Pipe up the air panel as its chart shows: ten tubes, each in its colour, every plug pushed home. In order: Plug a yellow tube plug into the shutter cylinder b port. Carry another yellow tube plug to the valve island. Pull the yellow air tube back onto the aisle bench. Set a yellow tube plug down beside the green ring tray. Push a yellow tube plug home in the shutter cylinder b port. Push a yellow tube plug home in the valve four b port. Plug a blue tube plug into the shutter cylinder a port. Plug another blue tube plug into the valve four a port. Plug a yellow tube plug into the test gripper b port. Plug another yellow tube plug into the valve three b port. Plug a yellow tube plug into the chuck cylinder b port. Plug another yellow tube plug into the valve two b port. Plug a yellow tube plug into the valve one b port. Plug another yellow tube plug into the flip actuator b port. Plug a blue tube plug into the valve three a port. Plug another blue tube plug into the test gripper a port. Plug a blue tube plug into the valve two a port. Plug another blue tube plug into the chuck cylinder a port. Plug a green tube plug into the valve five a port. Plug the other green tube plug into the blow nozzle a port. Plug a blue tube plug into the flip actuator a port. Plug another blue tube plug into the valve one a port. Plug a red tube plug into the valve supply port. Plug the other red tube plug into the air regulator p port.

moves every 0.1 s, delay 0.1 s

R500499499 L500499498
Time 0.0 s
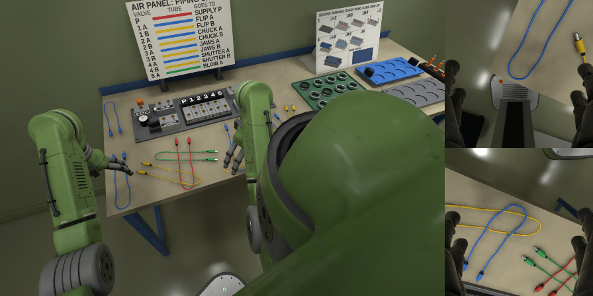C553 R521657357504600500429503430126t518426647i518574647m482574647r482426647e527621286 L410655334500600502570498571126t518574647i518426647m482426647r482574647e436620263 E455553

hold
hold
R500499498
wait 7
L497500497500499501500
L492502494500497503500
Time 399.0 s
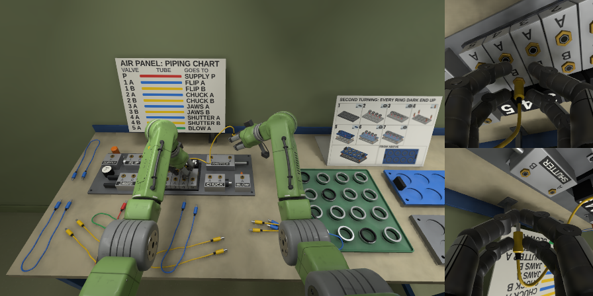C546 R515652403458574552424502435000t519496647i518507648m482511647r482487647e548631298 L459672381507598520409498541019t518518647i518483646m482482647r482518647e454620293 E500546

hold
hold
hold
R500501498499501499500 L499497496
R499503498498502498500 L497494494
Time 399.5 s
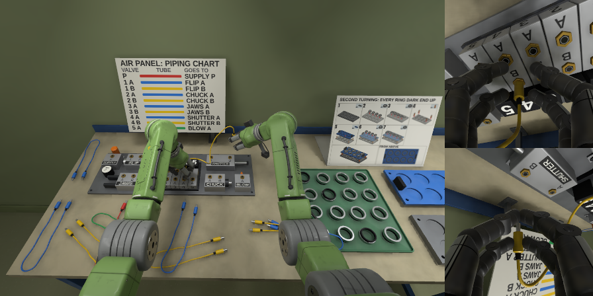C546 R515652403458575552424502435000t519496647i518507648m482511647r482487647e548631298 L459672381507598520409498541022t518519647i518481646m482481647r482519647e454620293 E500546

R498505498498502498500 L495491491501500500500
R498506499497503498500 L494490488501500499500
R498507499497503498500 L494489487502500499500
R497508498498504498500 L494489488
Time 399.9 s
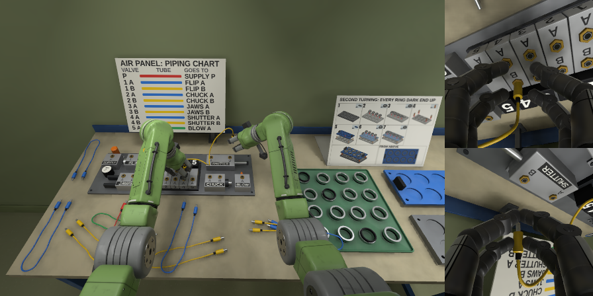C546 R515655403463578550422502438000t519496647i518507648m482511647r482487647e547630299 L457668377507597522409498540022t518519647i518481646m482481647r482519647e453621288 E500546

R497509498498504498500 L494489489501500499500
R498509498498504498500 L494488489501500499500
R498508499498503498500 L494489488
R497509498497503498500 L493489487501501500500
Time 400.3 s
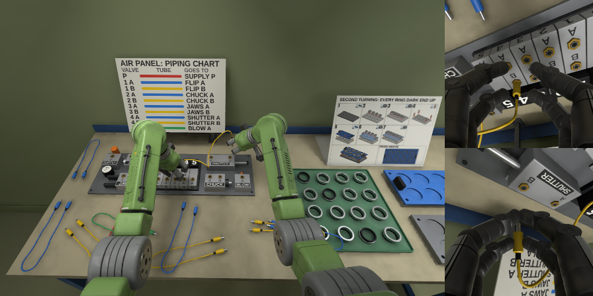C546 R514659403467580550419502442000t519496647i518507648m482511647r482487647e545631299 L455664373508597524409498540022t518519647i518481646m482481647r482519647e452621285 E500546

R498508499497504498500 L493489488502501499500
R498508498498504498500 L493489488
R497508498498503498500 L493489488501500499500
R497508498498503498500 L493489488
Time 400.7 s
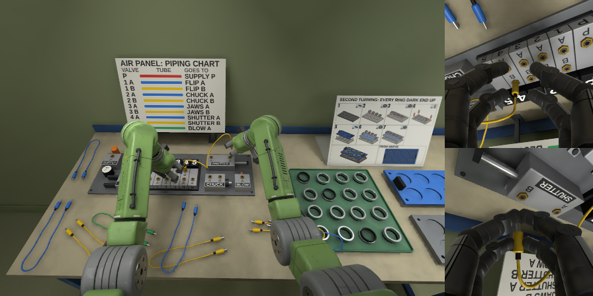C546 R513663403472583548416502446000t519496647i518507648m482511647r482487647e544630299 L452659368510596526409498541022t518519647i518481646m482481647r482519647e451622280 E500546

R498507499498504499500 L493489489501500499500
R498508499498504499500 L494488489502500499500
R498508499497503498500 L493489489
R498508498497503498500 L493489488501500500500
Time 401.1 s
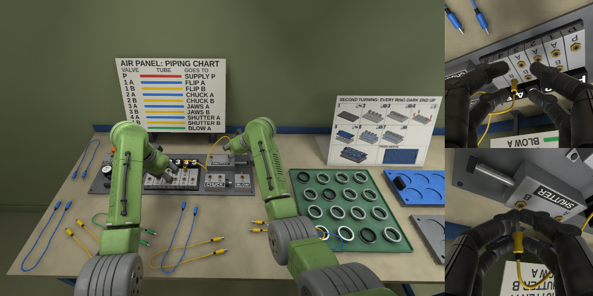C546 R512667403476585546413502450000t519496647i518507648m482511647r482487647e542630299 L449655364511595529409498541022t518519647i518481646m482481647r482519647e450621276 E500546

R498507498498503499500 L493489489501500500500
R499506498499503499500 L494490490502500499500
R499504499499502499500 L495492492
R499503499499502499500 L496494494
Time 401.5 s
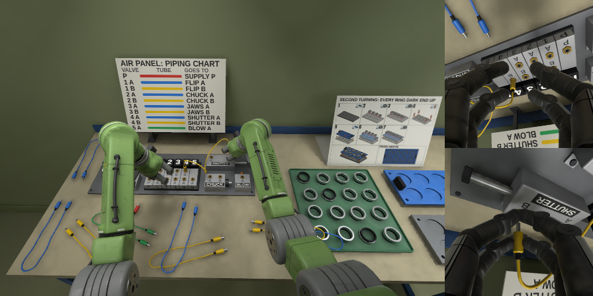C546 R511670403480587544411503454000t519496647i518507648m482510647r482487647e541629300 L446651360511594531409498541022t518519647i518481646m482481647r482519647e449621271 E500546

R499502499
L500499498
hold
R501499499
hold
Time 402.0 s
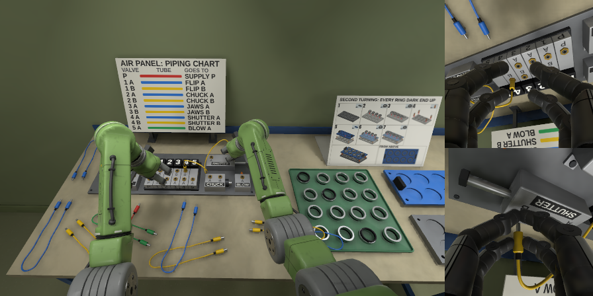C546 R511671403481588544411503455000t519496647i518507648m482511647r482487647e540629300 L445650359512595531409498541022t518519647i518481646m482481647r482519647e449621271 E500546

hold
hold
L501499499
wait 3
R500500498
R500502498
R500504498
R501505498
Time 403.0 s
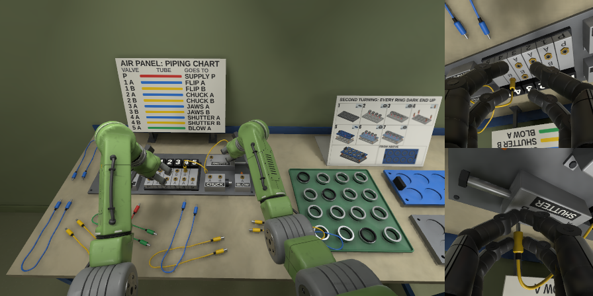C546 R511672403481588544411503455000t519496647i518507648m482510647r482487647e540629300 L445650359512595530409498541022t518519647i518481646m482481647r482519647e449621271 E500546

R501504499
R501503499
R500502499
hold
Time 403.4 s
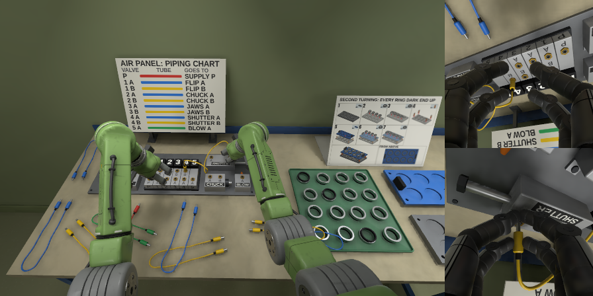C546 R511674403481588544411503455000t519496647i518507648m482510647r482487647e540630299 L445650359512595530409498541022t518519647i518481646m482481647r482519647e449621271 E500546

hold
R501502499
hold
hold
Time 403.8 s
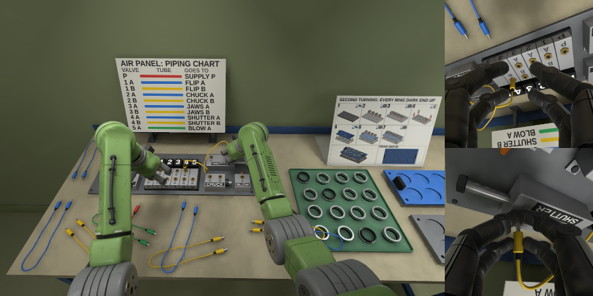C546 R511674403480588544411503455000t519496647i518507648m482510647r482487647e540630300 L445650360512595531409498541022t518519647i518481646m482481647r482519647e449621271 E500546

hold
R501502498498500500500
R501502498497500499500
R501501498495500497500
R501501497494500496500
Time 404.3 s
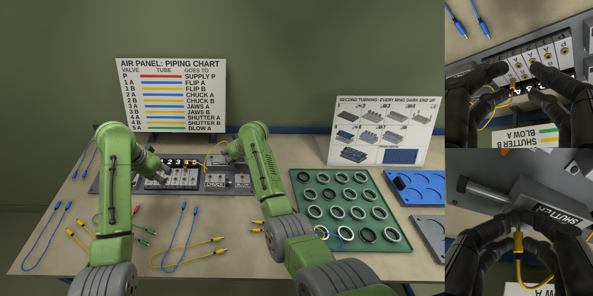C546 R511674403481588542411502455000t519496647i518507648m482510647r482487647e540629301 L445650360512595530409498541022t518519647i518481646m482481647r482519647e449621271 E500546

R501501497494500497500
R501500498494500497500
R501500498493500497500
R501500497493500496500
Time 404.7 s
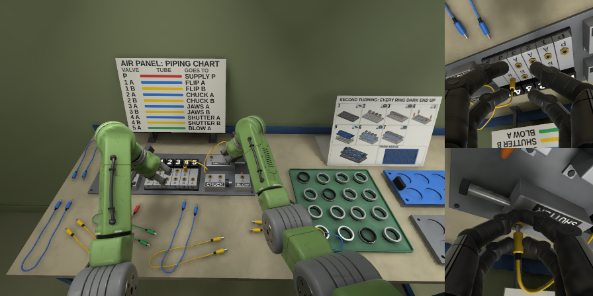C546 R511674402485592535411503454000t519496647i518507648m482510646r482487647e539624305 L445650359512595531409498541022t518519647i518481646m482481647r482519647e449621271 E500546

R501500497494500496500
R501499498494500497500
R501498499494500497500
R501498498494500497500
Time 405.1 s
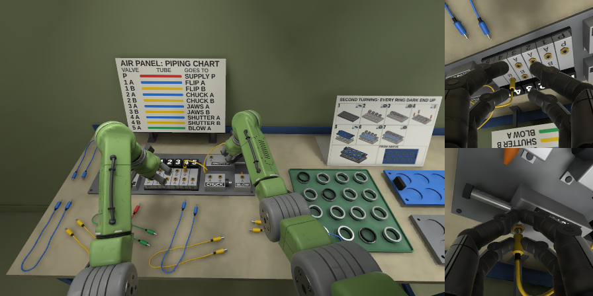C546 R512674401490596527411503454000t519496647i518507648m482507645r482490646e537619309 L445650359512595530409498541022t518519647i518481646m482481647r482519647e449621271 E500546

R501498498495500497500
R501498498497500498500
hold
hold
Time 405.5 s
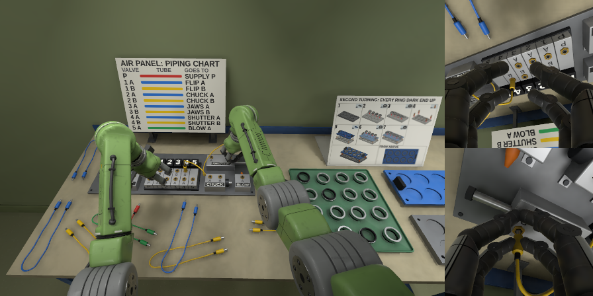C546 R512673401493598520411503454000t519496647i518507648m482507645r482490646e536613313 L445650359512595531409498541022t518519647i518481646m482481647r482519647e449621271 E500546

hold
hold
R501499498
hold
hold
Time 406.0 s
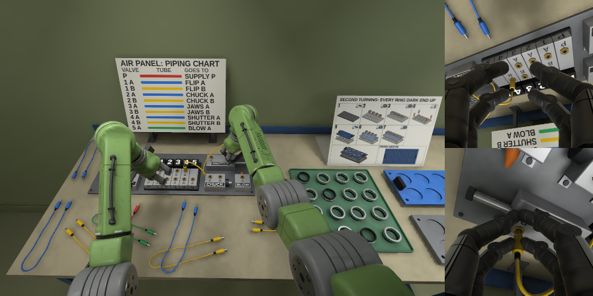C546 R512673401493598520411503454000t519496647i518507648m482507645r482490646e536613312 L445650359512595530409498541022t518519647i518481646m482481647r482519647e449621271 E500546

R501501498
R501502498
R501504498
R501505498
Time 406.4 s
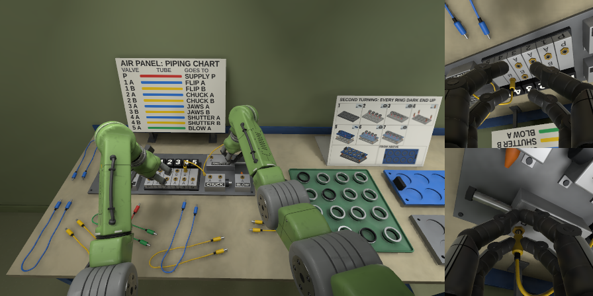C546 R512674401493598520411503454000t519496647i518507648m482507645r482490646e536613312 L445650359512595531409498541022t518519647i518481646m482481647r482519647e449621271 E500546

R501504498499500500500
hold
hold
R502502497
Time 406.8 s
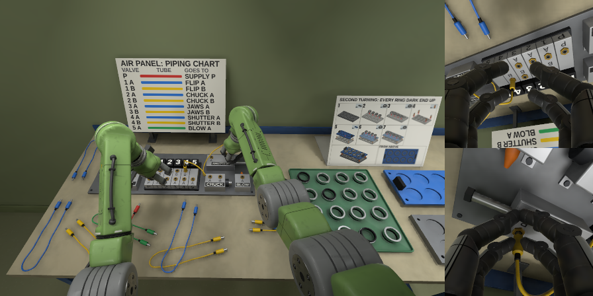C546 R512674401493598520411503454000t519496647i518507648m482507645r482490646e536613313 L445650359512595531409498541022t518519647i518481646m482481647r482519647e449621271 E500546

hold
R501501497
R501500498t500509496
Rt500504497i500492495m500496498r500504498
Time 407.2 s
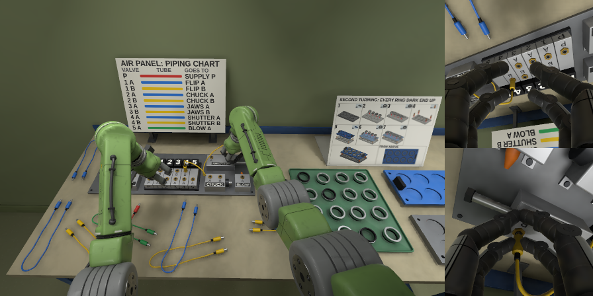C546 R512674401493598520411503454000t519496647i518507648m482507645r482490646e536613313 L445650359512595531409498541022t518519647i518481646m482481647r482519647e449621271 E500546

R501500498t500495499i500502498m500504500r500498500
Rt500489499i500509499m500509501r500494501
Rt500489500i500509500m500509501r500494501
hold
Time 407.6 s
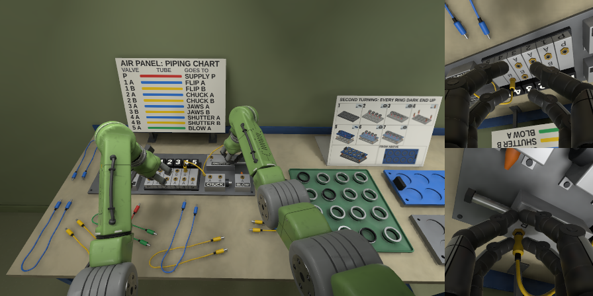C546 R512675401493598519411503454002t519491646i518509646m482511645r482487646e536613313 L445650359512595530409498541022t518519647i518481646m482481647r482519647e449621271 E500546

hold
hold
Ri500501500
hold
Rm500499500
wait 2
R501496498
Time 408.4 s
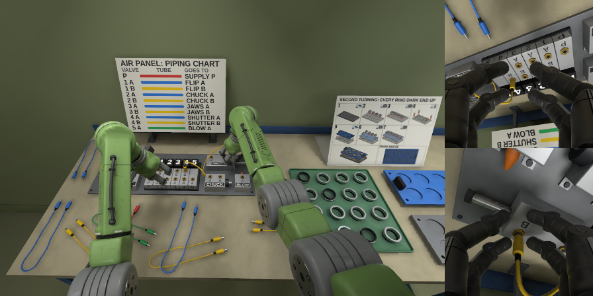C546 R512675400493598519411503454017t519483647i518516647m482516646r482483646e536613313 L445650359512595530409498541022t518519647i518481646m482481647r482519647e449621271 E500546

R501493498
R501492499
R501493499
hold
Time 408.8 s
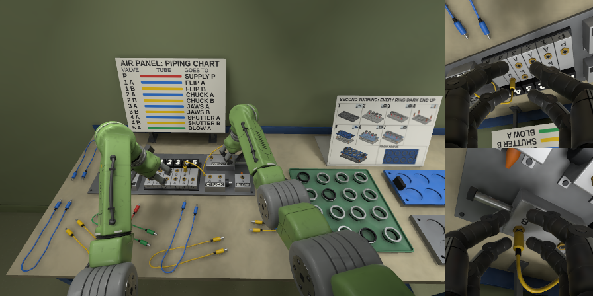C546 R512672401493598519411503454017t519483647i518516647m482516646r482483646e536613313 L445650359512595530409498541022t518519647i518481646m482481647r482519647e449621271 E500546

hold
R500499498
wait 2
R501498499
R501498500t500503500i500497500m500498500r500502500
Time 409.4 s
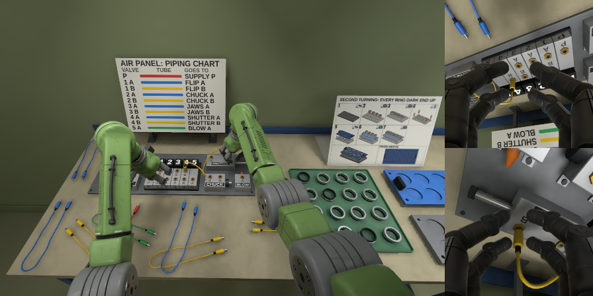C546 R512672400493598519411503454017t519483647i518516647m482516646r482483646e536612313 L445650359512595530409498541022t518519647i518481646m482481647r482519647e449621271 E500546

Rt500505500i500495500m500496500r500505500
Rt500505500i500495500
Rt500505500i500494500m500496500r500505500
Rt500505500i500494500m500499500r500501500
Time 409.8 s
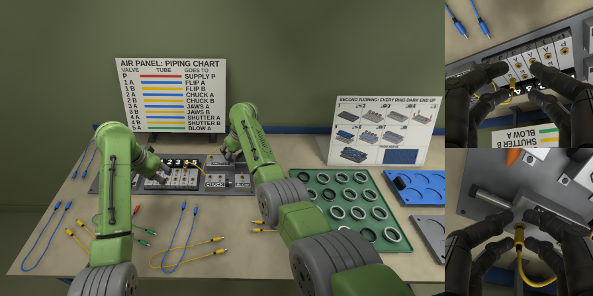C546 R512672401493598519411503454008t519488647i518512647m482513646r482487647e536612313 L445650359512595530409498541022t518519647i518481646m482481647r482519647e449621271 E500546

Rt500505500i500494500m500501500r500499500
Rt500505500i500495500
Rt500505497i500492496m500490496r500511496
R500500498t500515492i500478487m500476489r500525488
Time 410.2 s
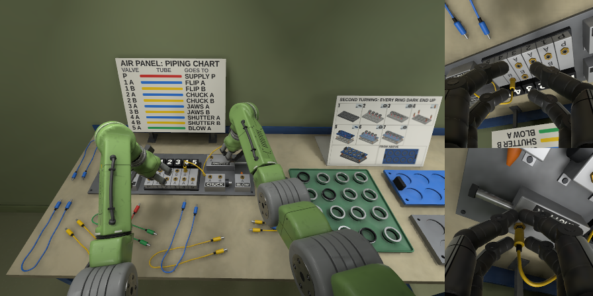C546 R512672401493598519411503454000t519493647i518507647m482514646r482486647e536612313 L445650359512595530409498541022t518519647i518481646m482481647r482519647e449621271 E500546

R500502498t500523486i500467477m500465480r500536479
R500503498t500525484i500465475m500463477r500538476
R501505498t500524485
R501507497i500466476
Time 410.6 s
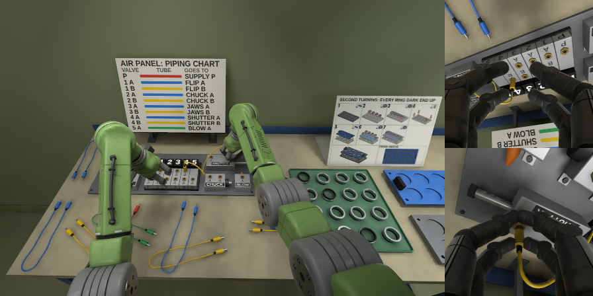C546 R512672401493598520411503454000t519495645i518505646m482511646r482489646e536612313 L445650359512595531409498541022t518519647i518481646m482481647r482519647e449621271 E500546

R501508497
R501510497
R501511498
R501512497
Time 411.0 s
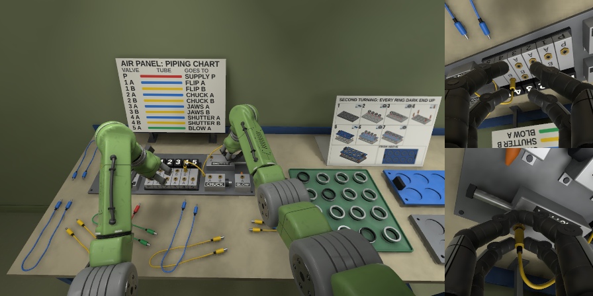C546 R512673402493598521411503454000t519495645i518505646m482511645r482490646e536612314 L445650360512595531409498541022t518519647i518481646m482481647r482519647e449621272 E500546

R501512497
R501512497
R502512497m500464478
hold
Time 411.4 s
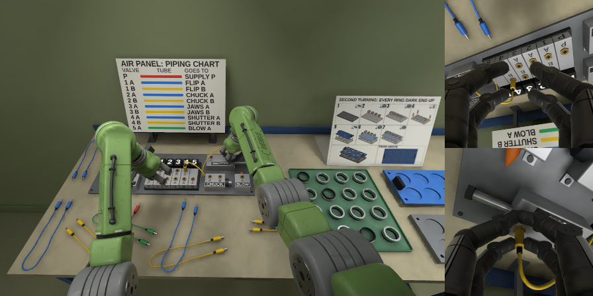C545 R512674403493597521411503454000t519495645i518505646m482511645r482490645e536612314 L445650360512594531409498541022t518519647i518481646m482481647r482519647e449621272 E500546

hold
R501510497
R501508497
R501506497
R501504497
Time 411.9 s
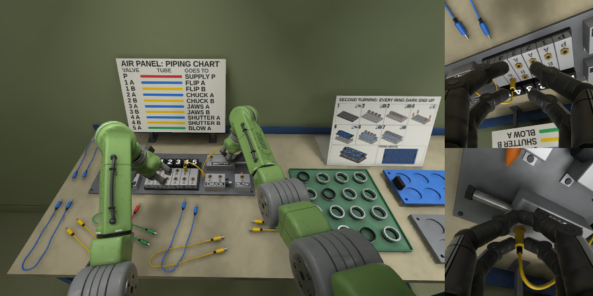C545 R512674402493598521411503454000t519495645i518505646m482511645r482490645e536612314 L445650360512595531409498541022t518519647i518481646m482481647r482519647e449621272 E500546

R501501497
R501499497
R501498498
R501496498
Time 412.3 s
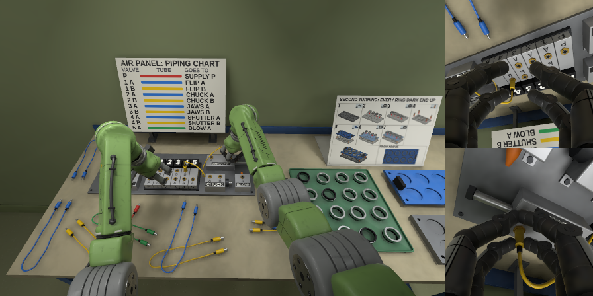C546 R512673401493598520411503454000t519495645i518505646m482511646r482490646e536612313 L445650360512595530409498541022t518519647i518481646m482481647r482519647e449621271 E500546

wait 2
R501498498
R501499498r500536477
Rt500515491i500476485m500473486r500527485
Rt500499498i500497496m500492496r500508496
Rt500487501i500512500m500506500r500493500
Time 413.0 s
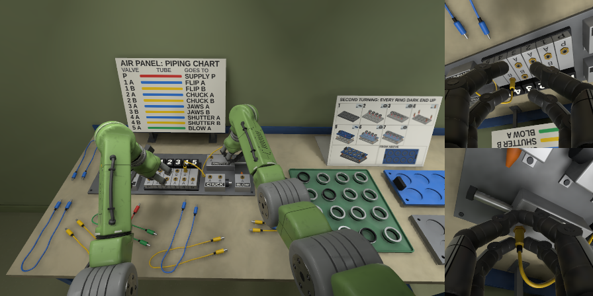C546 R512673401493598519411503454000t519495645i518505646m482511646r482489646e536612313 L445650359512595531409498541022t518519647i518481646m482481647r482519647e449621271 E500546

Rt500487501i500514501m500508500r500491500
Rm500508501r500491501
Rm500505501r500495501
Rm500501501r500499501
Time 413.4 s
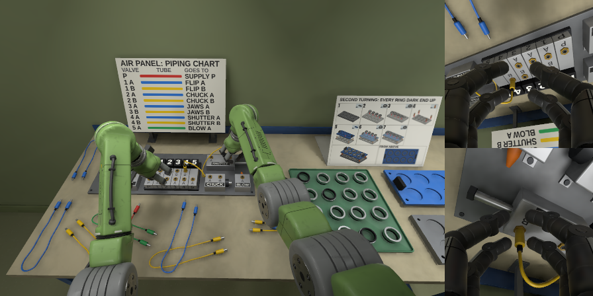C546 R512673401493598519411503454018t519482646i518516646m482518646r482482646e536612313 L445650359512595530409498541022t518519647i518481646m482481647r482519647e449621271 E500546

Rr500501500
Rm500499500
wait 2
R502496495
R504493491501500500500
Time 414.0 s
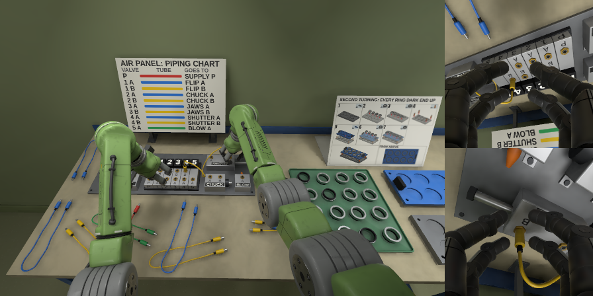C546 R513673401493598519411503454021t519481646i518519646m482519647r482481647e536612313 L445650359512595530409498541022t518519647i518481646m482481647r482519647e449621271 E500546

R506489487502500501500
R509486484
R510484483501500501500
R511483484502500501500
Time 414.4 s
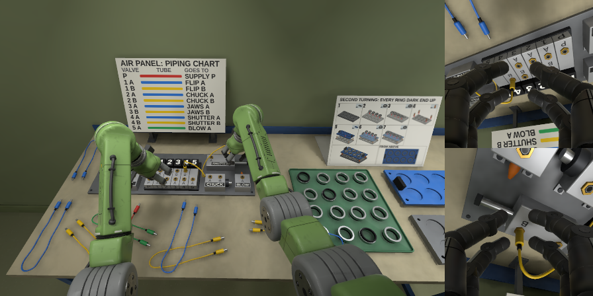C546 R515668396492597522411503454021t519481646i518519646m482519647r482481647e537619308 L445650359512595530409498541022t518519647i518481646m482481647r482519647e449621271 E500546

R511482485502500501500
R511482486501500501500
R512482486501500501500
R512483486501500501500
